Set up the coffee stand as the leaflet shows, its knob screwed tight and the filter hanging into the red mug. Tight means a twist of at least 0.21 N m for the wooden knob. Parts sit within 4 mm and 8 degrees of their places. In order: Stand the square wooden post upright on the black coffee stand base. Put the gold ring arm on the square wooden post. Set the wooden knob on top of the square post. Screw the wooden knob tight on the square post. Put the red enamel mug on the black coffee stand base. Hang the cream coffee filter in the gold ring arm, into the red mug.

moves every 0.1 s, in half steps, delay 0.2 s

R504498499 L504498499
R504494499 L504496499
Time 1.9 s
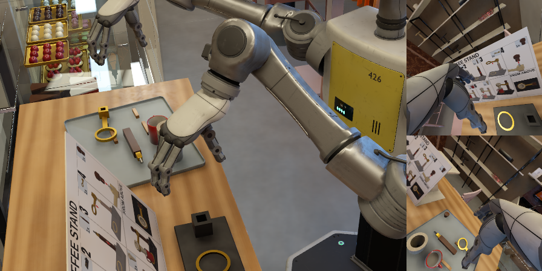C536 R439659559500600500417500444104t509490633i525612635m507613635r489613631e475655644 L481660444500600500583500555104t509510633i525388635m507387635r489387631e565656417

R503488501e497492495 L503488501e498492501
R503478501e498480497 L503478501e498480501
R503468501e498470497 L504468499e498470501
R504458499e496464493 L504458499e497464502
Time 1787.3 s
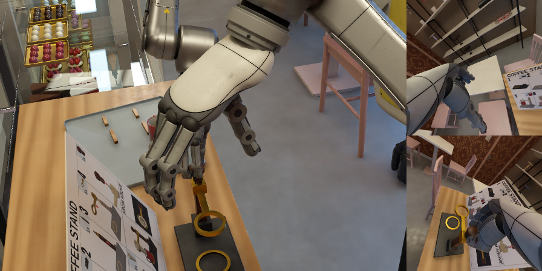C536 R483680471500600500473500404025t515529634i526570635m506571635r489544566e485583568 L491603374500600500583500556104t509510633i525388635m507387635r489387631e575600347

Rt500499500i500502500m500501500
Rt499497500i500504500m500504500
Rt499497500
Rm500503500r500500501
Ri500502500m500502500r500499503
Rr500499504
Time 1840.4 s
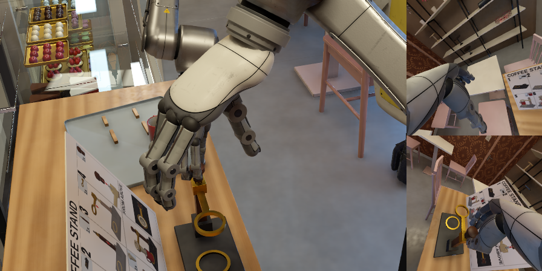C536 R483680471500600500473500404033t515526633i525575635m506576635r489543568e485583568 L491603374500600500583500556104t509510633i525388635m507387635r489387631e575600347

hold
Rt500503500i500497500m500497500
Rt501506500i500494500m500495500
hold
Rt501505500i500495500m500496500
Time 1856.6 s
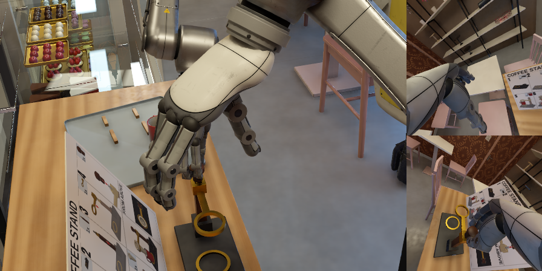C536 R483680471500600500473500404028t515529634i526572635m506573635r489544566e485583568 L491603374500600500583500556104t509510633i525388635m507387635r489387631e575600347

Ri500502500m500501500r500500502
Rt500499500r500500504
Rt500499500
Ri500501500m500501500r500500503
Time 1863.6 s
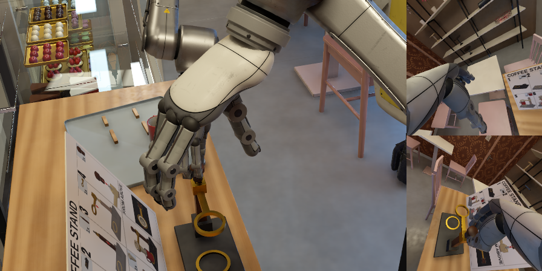C536 R483680471500600500473500404022t515531634i525569635m507570635r489544569e485583568 L491603375500600500583500556104t509510633i525388635m507387635r489387631e575600347

Rt500513496r500500497
Rt500514496r500501497
Rt500507498i500497499m500497499r500500499
Rt500500501i500500501m501500500r500500502
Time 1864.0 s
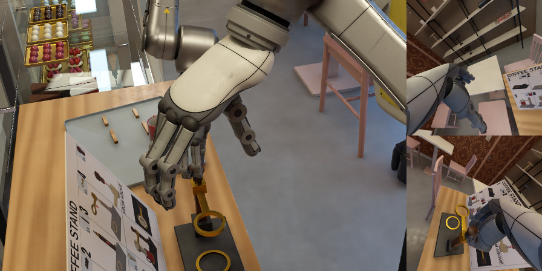C536 R483680471500600500473500404022t515531633i525569635m506570635r489544565e485583568 L491603374500600500583500556104t509510633i525388635m507387635r489387631e575600347

Rt500499500i500501500m500501500
Rm500501500
Rt500500499i500501499
Rt500499500i500502500m500501500
Rt499497500i500504500m500504500
Rt499497500
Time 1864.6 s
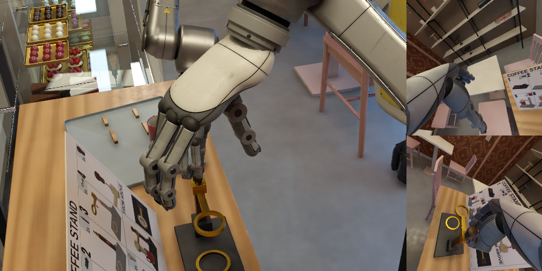C536 R483680471500600500473500404027t515529634i526571635m506572635r489544566e485583568 L491603374500600500583500556104t509510633i525388635m507387635r489387631e575600347

hold
Ri500502500m500502500r500500503
Rt500499500r500499504
hold
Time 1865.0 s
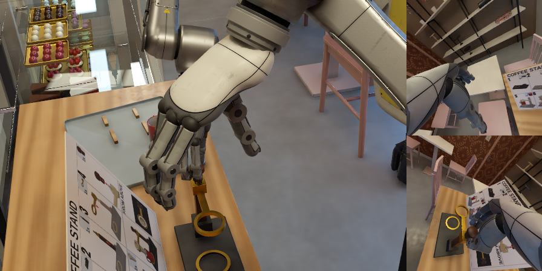C536 R483680471500600500473500404033t515526634i526574635m506575635r489544567e485583568 L491603374500600500583500556104t509510633i525388635m507387635r489387631e575600347

Ri500501500r500500502
hold
Rt500503501i500498501m500497501
Rt501504501i500497501m500496501
Ri500496500m500495500
Rt501505500i500494500m500495500
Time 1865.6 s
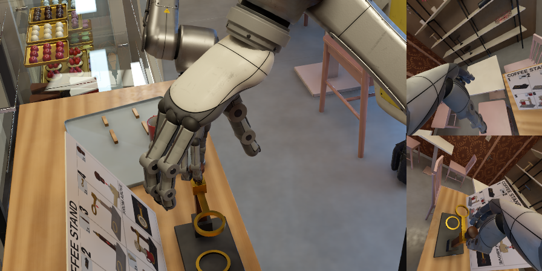C536 R483680471500600500473500404033t515526634i526575635m506575636r489544571e485583568 L491603374500600500583500556104t509510633i525388635m507387635r489387631e575600347

Rt501506498i500496499m500497498
Rt501515496i499494498m500494497r500500497
Rt502522493i498491497m500490496
Rt502522493i498491497r500500497
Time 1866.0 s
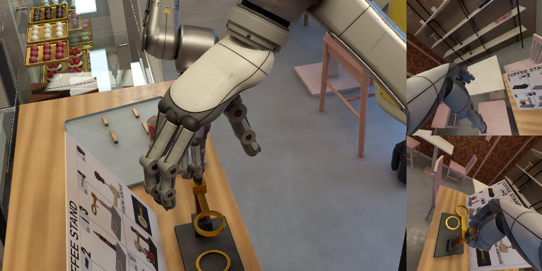C536 R483680471500600500473500404024t515530634i526570635m506571635r489544571e485583568 L491603375500600500583500556104t509510633i525388635m507387635r489387631e575600347

Rt502522492i499490497m500490496r500500497
Rt502522493m500489496r500500497
Rt501521493r500500497
Rt501521493m500490496r500501497
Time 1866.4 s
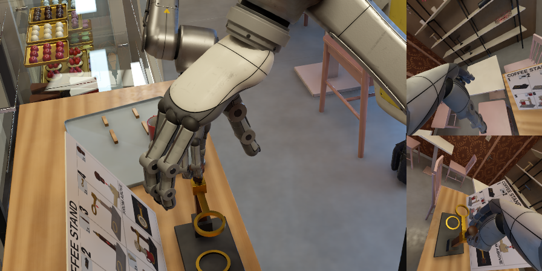C536 R483680471500600500473500404021t516532634i526569635m507570635r489544567e485583568 L491603375500600500583500556104t509510633i525388635m507387635r489387631e575600347

Rt501520494i498491498r500501497
Rt500510497i499496499m500495498r500500499
Rt500501500i501500500m499500500r500499502
Rt500499500i500501500m500501500
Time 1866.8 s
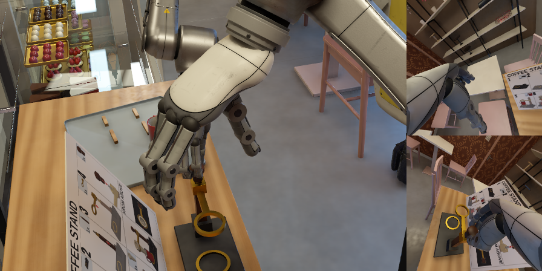C536 R483680471500600500473500404022t515532634i526569635m507570635r489544563e485583568 L491603375500600500583500556104t509510633i525388635m507387635r489387631e575600347

hold
Ri500501500m500501500
Rt500500499i500502500m500501500
Rt499496500i500505500m500505500
Rt499495500r500500503
Rr500500504
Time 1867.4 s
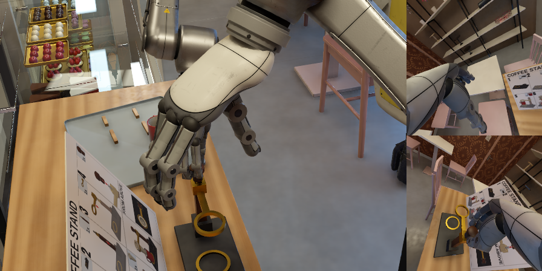C536 R483680471500600500473500404028t515528634i526573635m507573635r489543565e485583568 L491603374500600500583500556104t509510633i525388635m507387635r489387631e575600347

Ri500502500r500500505
hold
Rr500500502
hold
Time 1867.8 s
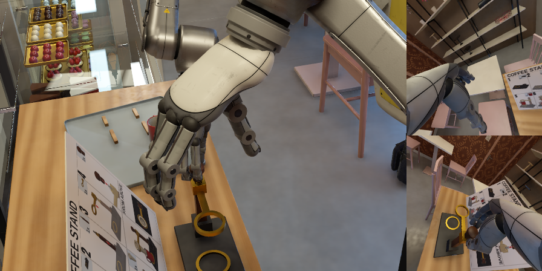C536 R483680471500600500473500404036t514524634i526576635m507576635r489543570e485583568 L491603374500600500583500556104t509510633i525388635m507387635r489387631e575600347

hold
Rt501504500i500498500m500497500
Rt501505500i500496500m500496500
Rm500496500
Rt501504500i500496500m500496500
Rt501503500i500496500m500496500
Rt500499500i500501500m500501500
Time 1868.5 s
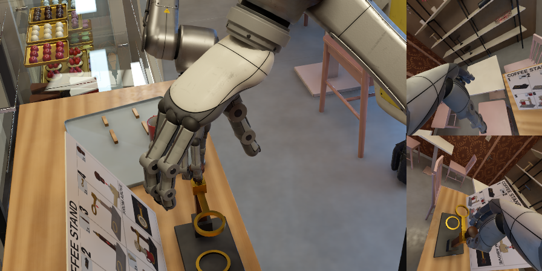C536 R483680471500600500473500404028t515529634i526573635m507572635r489543571e485583568 L491603375500600500583500556104t509510633i525388635m507387635r489387631e575600347

Rt500507498i499498499m500497498r500500499
Rt501516495i499495498m500494497r500500497
Rt502521494i499491498m500491497
Rt501519494r500500497
Rt501514496i499494499m499493498r500500497
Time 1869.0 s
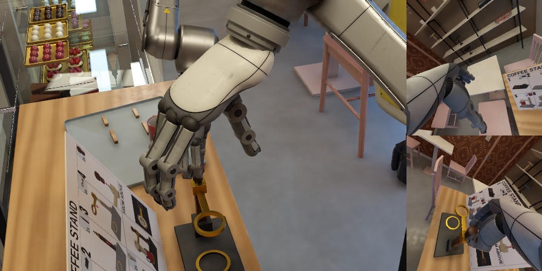C536 R483680471500600500473500404023t515532633i525570634m507571634r489543569e485583568 L491603375500600500583500556104t509510633i525388635m507387635r489387631e575600347

Rt501514497r500500497
Rt501514497r500500497
Rt501514496r500501497
Rt501514496r500501497
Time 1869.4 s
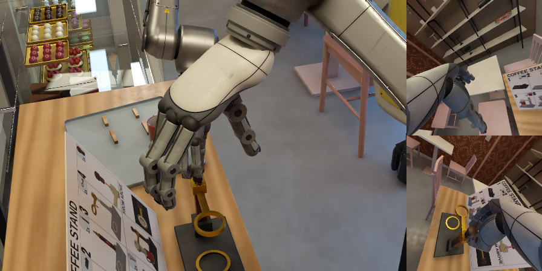C536 R483680471500600500473500404022t515532634i525570635m506570635r489543565e485583568 L491603375500600500583500556104t509510633i525388635m507387635r489387631e575600347

Rt500507498i500497499m500497499r500500499
Rt500499500i500499500m500499500r500499502
Ri500501500m500501500
hold
Rt500500499i500502500m500502500
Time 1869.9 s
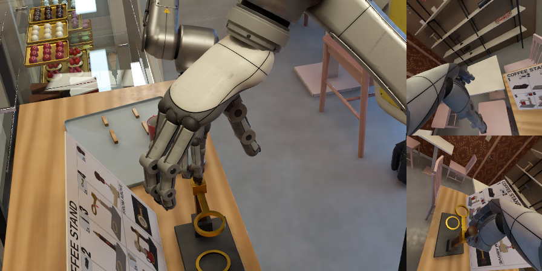C536 R483680471500600500473500404024t515530634i526570635m506570635r489543564e485583568 L491603374500600500583500556104t509510633i525388635m507387635r489387631e575600347

Rt500499500i500502500
Rt499496500i500504500m500504500
Ri500503500m500503500
Rr500500501
Ri500502500m500501500r500500504
Rt500499500m500501500r500500505
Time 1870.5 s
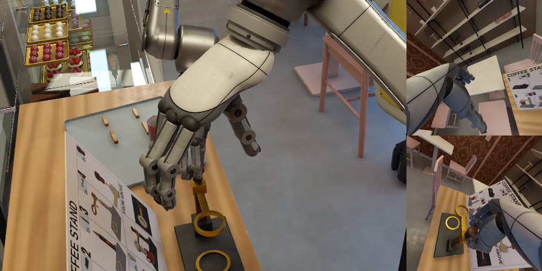C536 R483680471500600500473500404033t515526634i526574635m506575635r489543565e485583568 L491603374500600500583500556104t509510633i525388635m507387635r489387631e575600347

hold
Rm501501500r500500503
hold
Rt500503500i500498500m500497500
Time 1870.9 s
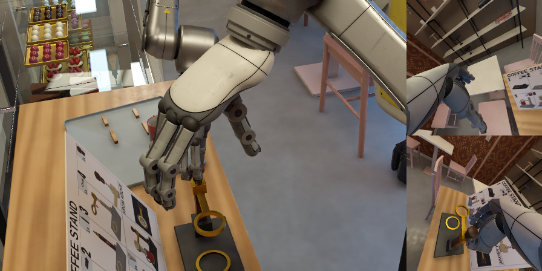C536 R483680471500600500473500404035t514525634i526576635m507576635r489543571e485583568 L491603375500600500583500556104t509510633i525388635m507387635r489387631e575600347

Rt501504500i500497500m500496500
Rt501504500i500497500
Rt501504500i500497500m500496500
Ri500497500m500496500
Rt500499500i500497500
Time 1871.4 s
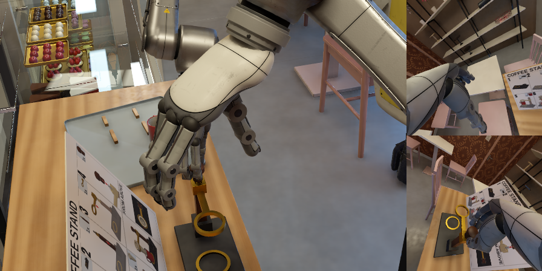C536 R483680471500600500473500404027t515529634i526573635m507572635r489543571e485583568 L491603375500600500583500556104t509510633i525388635m507387635r489387631e575600347

Rt500501500i500501500m500500499
Rt501510498i499498500m500497499r500500499
Rt502519495i499494498m500493497r500500497
Rt502524492i499490497m499489496
Rt501519494i499493498m499491497r500500497
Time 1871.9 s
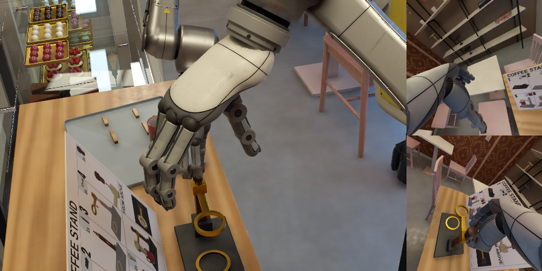C536 R483680471500600500473500404024t515531634i525571635m507571635r489543571e485583568 L491603374500600500583500556104t509510633i525388635m507387635r489387631e575600347

Rt501515496r500500497
Rt501515496r500500497
Rt501515496r500500497
Rt501515496m500493498r500501497
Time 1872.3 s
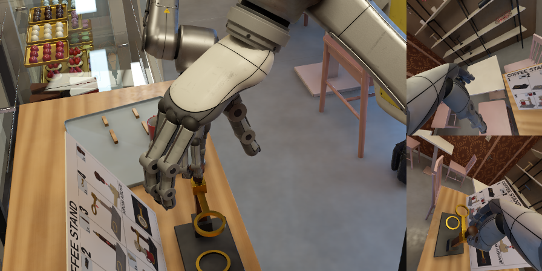C536 R483680471500600500473500404022t516532634i525570635m506570635r489543567e485583568 L491603375500600500583500556104t509510633i525388635m507387635r489387631e575600347

Rt500508498i500497499m500496499r500500499
Rt500501500i500501500m500500499r500500502
Rt500499500m500501500
Ri500501500
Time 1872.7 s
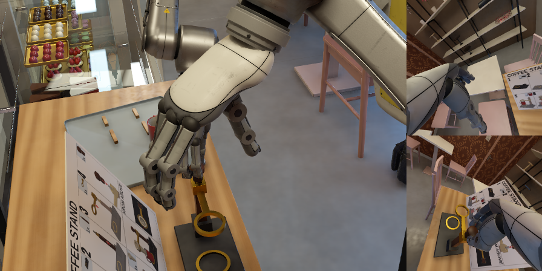C536 R483680471500600500473500404023t515531634i525570635m506570635r489544564e485583568 L491603375500600500583500556104t509510633i525388635m507387635r489387631e575600347

Rt500500499i500501500m500501500
Rt500499500i500502500m500501500
Rt499497500i500504500m500504500
Rt499496500i500502500
Rt500497500i500501500m500503500
Ri500501500m500502500r500500502
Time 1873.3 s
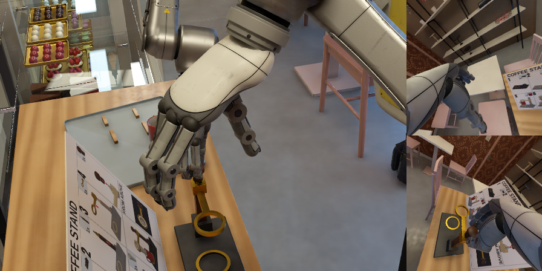C536 R483680471500600500473500404030t515528634i525574635m506573635r489543566e485583568 L491603374500600500583500556104t509510633i525388635m507387635r489387631e575600347

Ri500502500r500500504
Rm501501500r500500504
Rr500500503
hold
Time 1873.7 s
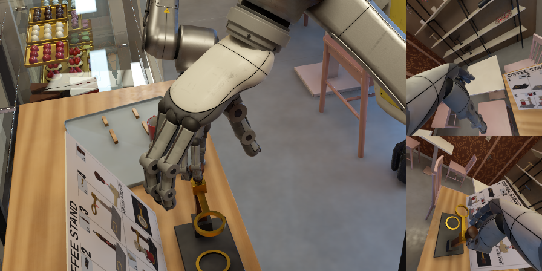C536 R483680471500600500473500404034t514525634i525575635m506576635r489543568e485583568 L491603374500600500583500556104t509510633i525388635m507387635r489387631e575600347

Rt500503500i500499500m500497500r500500501
Rt501504500i500497500m500496500
Rm500496500
Rt501503500i500497500m500496500
Rt500503500i500497500m500496500
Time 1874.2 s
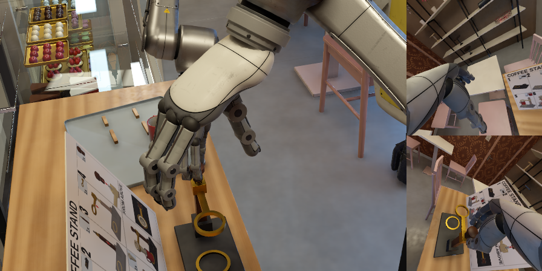C536 R483680471500600500473500404030t515528634i525574635m507573635r489543571e485583568 L491603374500600500583500556104t509510633i525388635m507387635r489387631e575600347

Rt500499500
Ri500497501m500501500
Rt500503499i500501500m500498499
Rt501514497i500497499m500494498r500500498
Rt502522494i499493497m499490496r500500497
Rt501513497i499496499m499493498r500500497
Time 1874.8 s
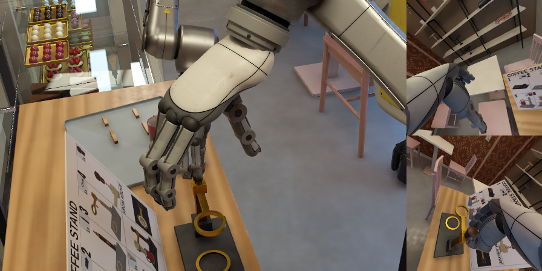C536 R483680471500600500473500404026t515529634i525571635m507571635r489543571e485583568 L491603374500600500583500556104t509510633i525388635m507387635r489387631e575600347

Rt500505499i500498500m500497499r500500499
Rt500499500i500501500m501500500r500500502
Rt500498500i500501500m501501500
Ri500502500m500501500
Rt500499500m500502500
